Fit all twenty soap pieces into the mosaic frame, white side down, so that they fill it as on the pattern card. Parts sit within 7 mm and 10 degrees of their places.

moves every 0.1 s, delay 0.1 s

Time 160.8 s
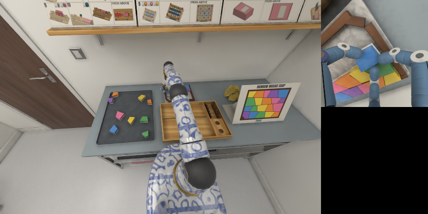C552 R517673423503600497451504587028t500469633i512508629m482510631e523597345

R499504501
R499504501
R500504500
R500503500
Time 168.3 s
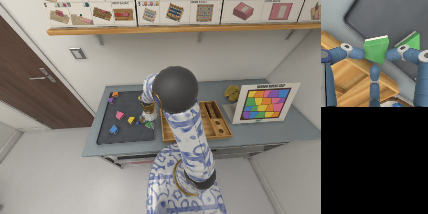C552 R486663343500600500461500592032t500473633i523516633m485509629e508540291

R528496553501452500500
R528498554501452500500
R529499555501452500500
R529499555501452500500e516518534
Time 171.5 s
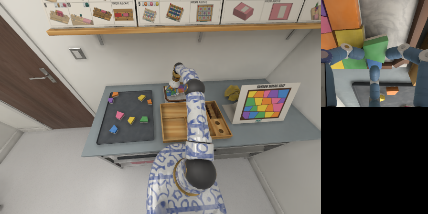C552 R526673423489599501457496410032t500473633i525514633m485509628e541589344

R499504501
R500504500
R500504500
hold
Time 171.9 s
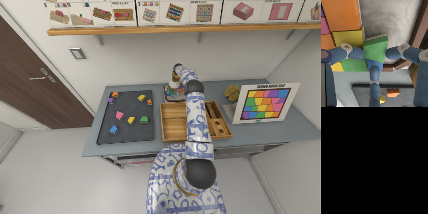C552 R526675423489599501457497410032t500473633i525514633m485509628e541591344

hold
hold
Ri492491495
Rt500504498i496495498
Rt500499500i500499500
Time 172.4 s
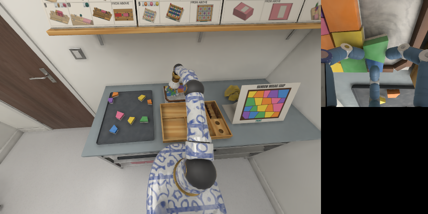C552 R526675423489599501457497410032t500473633i525515633m485509628e541591344

Ri501500500m499501500
Rt500498500i502501500m498501500
Rt500497500i503502500m495503501
Rm492505503
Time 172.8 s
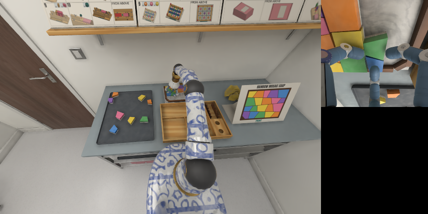C552 R526675423489599501457497410034t500472633i525515634m485509628e541591344

Ri500500499m492505503
Rt500500499m494503503
R500499500m496502502
R500497500
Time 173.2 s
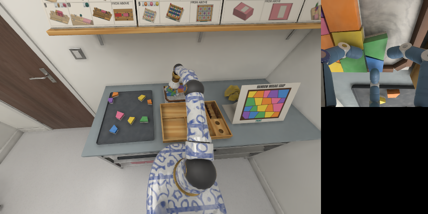C552 R526675423489599501457497410043t500470633i527516633m477514631e541591344

R499491500500501500500
R498485499500503500500
R491485498499509499500
R481490496498516499500
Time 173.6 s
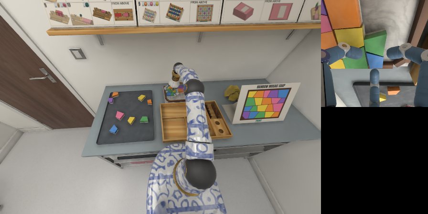C552 R525672423489599502455497411044t500470632i527515633m475515632e540589344

R467495494497526498500
R457496492496535497500
R449499490496542497500
R445502490497545497500
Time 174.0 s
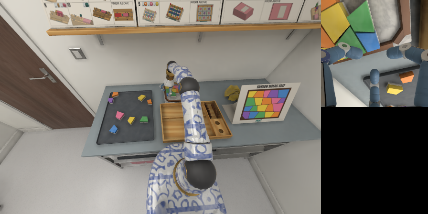C552 R513669421493600501426495433044t500470632i527515633m475515632e531586342

R447505491498544496500
R453508492498540497500
R463509494499532498500
R473508495499523498500
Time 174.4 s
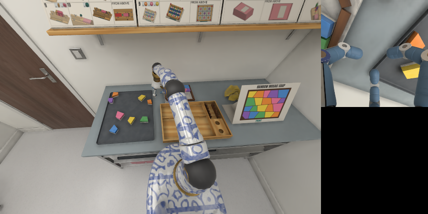C552 R491671417498600500400498491044t500470632i527515633m475515632e515589341

R485504496500513499500
R494502498500505500500
hold
hold
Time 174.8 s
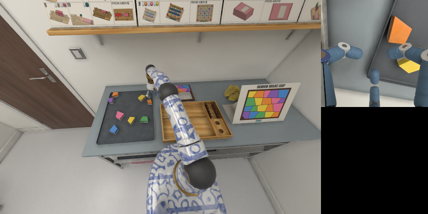C552 R483673415500600500401500514044t500470632i527515633m475515632e510592340

hold
B500502500
B500506500
B500513500
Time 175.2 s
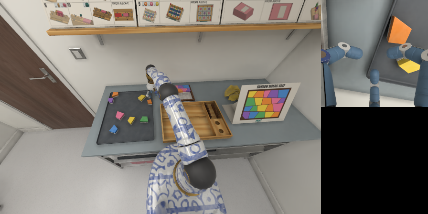C552 R483673415500600500401500514044t500470632i527515633m475515632e510593340

B500519500
B500525500
B500530500
B499536500
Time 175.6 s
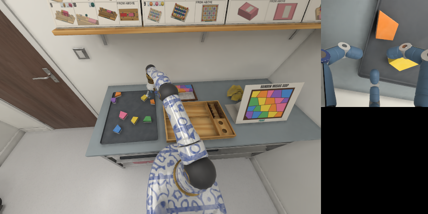C552 R483673415500600500401500514044t500470632i527515633m475515632e510593340

B499540500
B500544500
B500548500
B499551500
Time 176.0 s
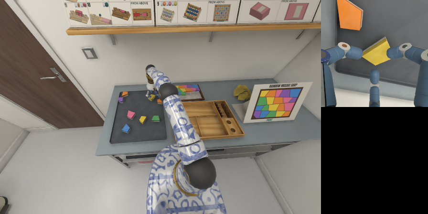C552 R483673415500600500401500514044t500470632i527515633m475515632e510593340

B499553500
B500554500
B500554500
B499553500
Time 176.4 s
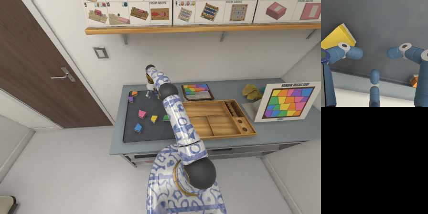C552 R483673415500600500401500514044t500470632i527515633m475515632e510593340

B499552501
B500551501
B500548500
B500544500
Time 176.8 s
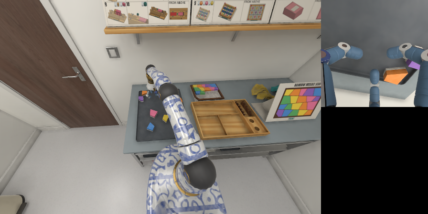C552 R483673415500600500401500514044t500470632i527515633m475515632e510593340

B499539500
B499535500
B500530500
B500525500
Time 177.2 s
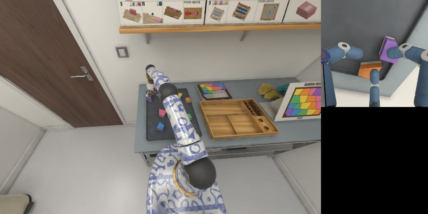C552 R483673415500600500401500514044t500470632i527515633m475515632e510593340

B500519500
B500512500
B500505500
hold
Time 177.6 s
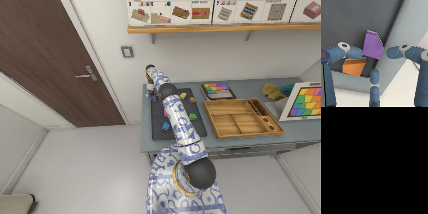C552 R483673415500600500401500514044t500470632i527515633m475515632e510592340

hold
hold
R502507500t500499501i501500500m498501501
R505515499t500497501i502501500m497502501
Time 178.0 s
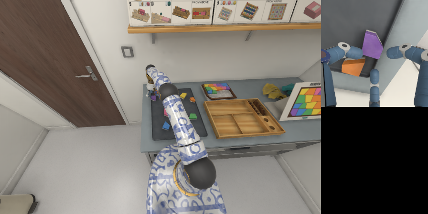C552 R483673415500600500401500514044t500470632i527515633m475515632e510593340

R504518499i502501501
R502516499m498501501
R501509500
hold
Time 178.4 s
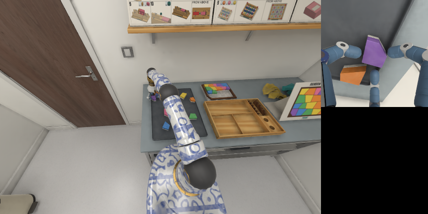C552 R485680415500600500401500514049t500467633i528516633m472516633e510595341

hold
hold
Rt500506499i495497499m505497499
Rt500512499i490495499m510494499
Rt500501499i498499499m502499499
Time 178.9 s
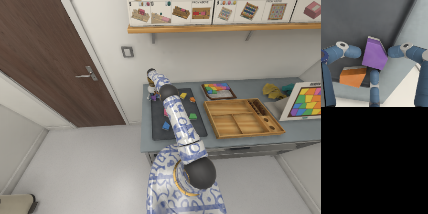C552 R485681415500600500401500514048t500468633i528516634m472516633e510595341

Rt500505498i493496497m507496497
hold
hold
Rt500505498i495497498
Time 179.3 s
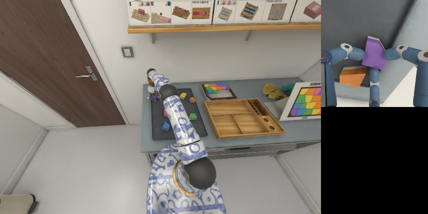C552 R485680415500600500401500514036t500474632i522513632m477513632e510595341

Ri494496497m506497497
Rt500506498i493496497m507496497
Rt500506497m508496496
Rt500507497i492495496m509495496
Ri491495496m510495495
Rt500508496i490494495
R499498500m511494494
R499493500t500509495i489493494m512494493
R499484500
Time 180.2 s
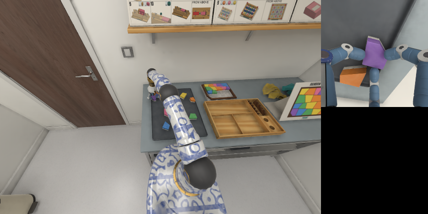C552 R485680415500600500401500514035t500474632i523513633m478512632e510595341

R499476499
R504475500
R512478501
R526484501
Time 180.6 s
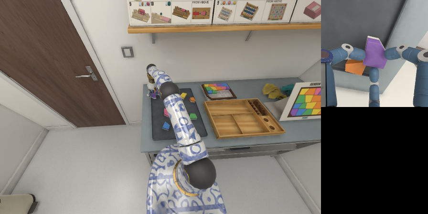C552 R486671415500600500401500514035t500475632i523513633m478512632e511590340

R540488500
R553492500500501500500t500508496i488493492m511496494
R562495501
R567498501
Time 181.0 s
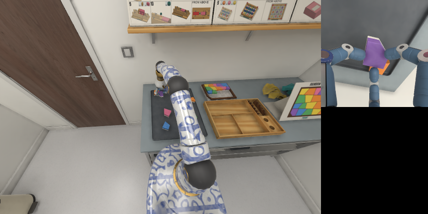C552 R504666415500600500401500514035t500475632i523513633m478512632e519582339

R567500501
R567501501499501499500
R568502502
R565503501
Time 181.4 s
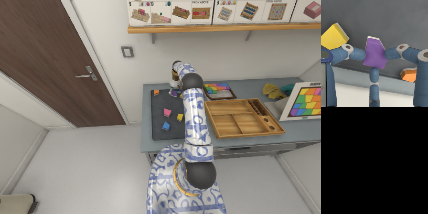C552 R533666416500600500401500515035t500475632i523514633m478512632e534578339

R560503500
R548503500
R534502500
R520500500i487492492m512497494
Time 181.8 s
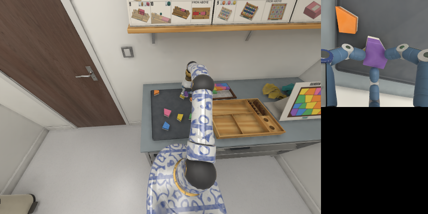C552 R556668417500600499401500515035t500475632i523514633m478512632e546580340

hold
R501500500
hold
hold
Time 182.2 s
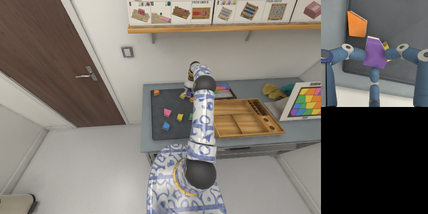C552 R560668416500600499401500515035t500475632i523514633m478512632e549581340

B500498500
B500490500
B500480500
B500469500
B500460500
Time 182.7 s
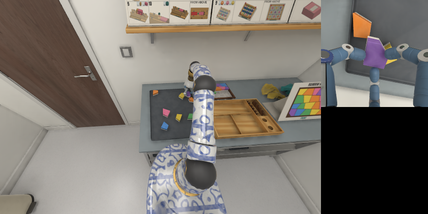C552 R560668417501600499401501515035t500475632i523514633m478512632e549581340

Rm512498495 B500453500
B500449500
B501446500
Rt500506498i489493493m510499496 B501445500
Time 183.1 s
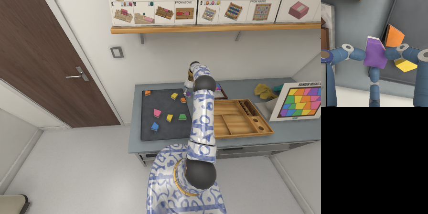C552 R560668417501600499401501515035t500475632i524514633m479513632e549581340

Rt500504498i490494494m508499497 B500447500
B500452500
Ri488493493 B500458500
B500467500
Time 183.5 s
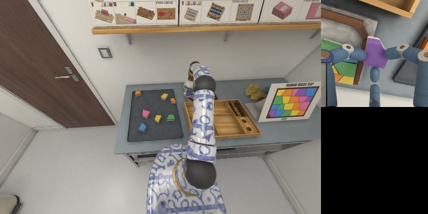C552 R560668417500600499401500515035t500475632i524514633m479513633e549581340

B500477500
B500488500
hold
hold
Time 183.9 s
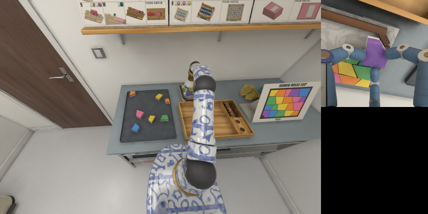C552 R560668416500600499401500515035t500475632i524514633m479513633e548581340

hold
hold
hold
hold
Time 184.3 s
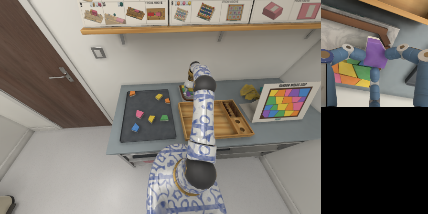C552 R560668416500600499401500515035t500475632i524514633m479513633e549581340

R500501500500500501500
R501503500500501503500
R502504500500502505500
R502504499501501506500
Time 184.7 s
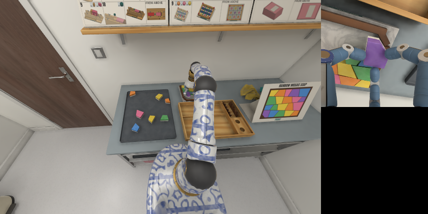C552 R560669417498600499401498516035t500475632i524514633m479513633e550582340

R501504499501501504500
R501504499
R501505500t500504498i488493492m507499497
R501505501500499500500
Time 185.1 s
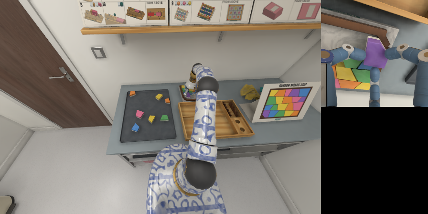C552 R560671416493600500402493518035t500475632i524514633m479513633e552583340

R501504502
R501504503
R501505502
R500505501
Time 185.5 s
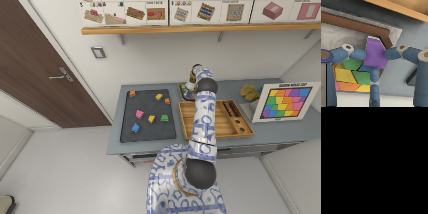C552 R561673417493600500402493517035t500475632i523514633m479513633e553585341

R499505500500501500500
R499505500
R499504500500502500500
hold
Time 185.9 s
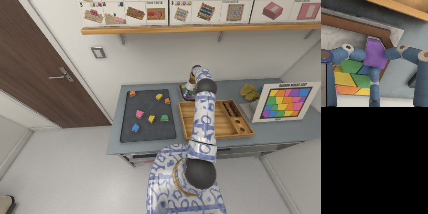C552 R560675417493600500402493518035t500475632i523514633m479513633e553586341

hold
R500500500t500503498i489494493m506499497
Rt500502499i495497497m503500499
Rt500499500i500500501m500501500
Ri501501500m499501500
Rt500498500i502501500m498501500
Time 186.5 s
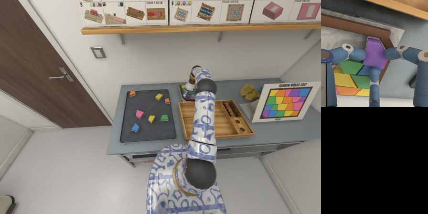C552 R560676417493600500402493519035t500475633i523514633m478512633e553587341

Rt500497500i503502500m496502500
Rt500497500i502501500
hold
hold
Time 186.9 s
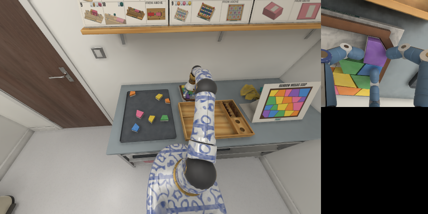C552 R560676417493600500402493519041t500472633i526515633m475514633e553587341

R501498500
R501496500
R499492500
R497486500500501500500
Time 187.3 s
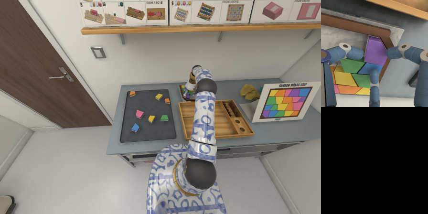C552 R561675417493600500402493519043t500471632i526515633m474515633e553586341

R489486500499505500500
R478489501499510500500
R463493503499516499500
R450496503499521498500
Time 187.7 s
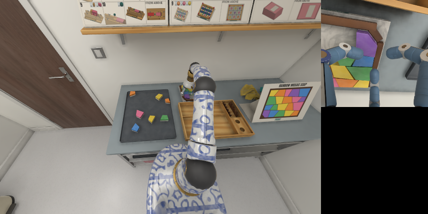C552 R554670418493600500405494530043t500471632i526515633m474515633e550583340

R441498504498525498500
R437500505498527498500
R436503506499528498500
R436506506500528498500
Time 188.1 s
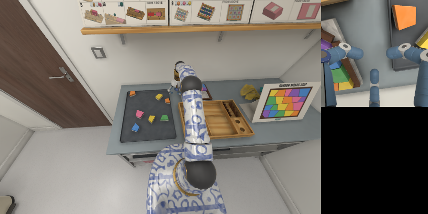C552 R528669420497600500422498563043t500471632i526515633m474515633e535583341

R442508505500526498500
R450508505500523499500
R462507503500518499500
R473506501500512499500
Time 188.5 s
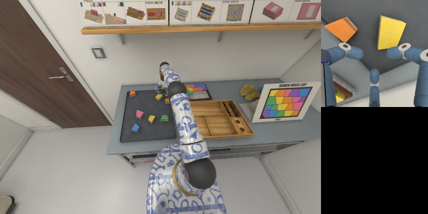C552 R505672422500600500450500587043t500471632i526515633m474515633e520592343

R484504501500506500500
hold
R500500500
hold
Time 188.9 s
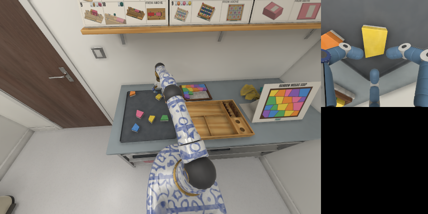C552 R499674422500600500457501590043t500471632i526515633m474515633e516598343

hold
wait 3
R501500500
hold
R501499500500501500500
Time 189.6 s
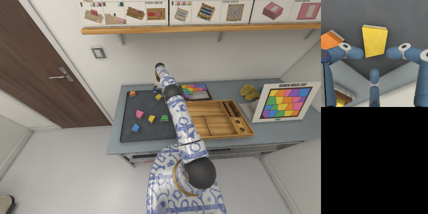C552 R500674422500600500457500590043t500471632i526515633m474515633e516597343

hold
hold
R500502501t500497501i502501500m498501500
R500505501t500493505i507504506m493504506
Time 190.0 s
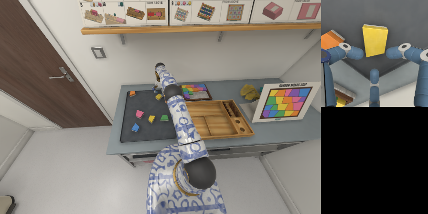C552 R500673422500600500458500591043t500471632i526515633m474515633e516597343

R500508501t500493506
R500509500m495503505
R499512500t500498502
R499514499t500498501
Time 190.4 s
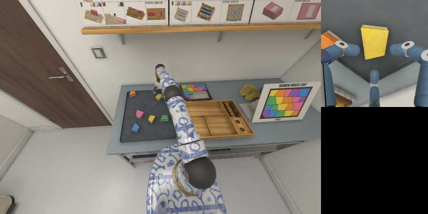C552 R500677422500600500458500591057t500464638i532519639m468519639e516600344

R500509500t500499500
R500503500
hold
Rt500499500
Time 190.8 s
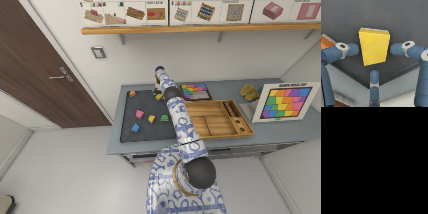C552 R500681422500600500458500591059t500463639i533519639m467519639e516602344

Rt500501499i497498497m503498497
Rt500509494i493496494m507496494
Rt500510496i499499500m501499500
Rt500502499i497498500m503498500
Rt500501500i495497499m505497499
